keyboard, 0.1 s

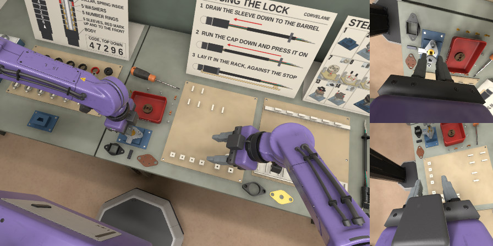R 81 610 163, -61 77 18, 28 0 96, 51. L -181 695 258, 1 100 0, 28 0 96, 26. Base. Camera 787, 0 93 36, 100 0 0

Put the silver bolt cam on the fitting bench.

L> a17 f1 w2 x26
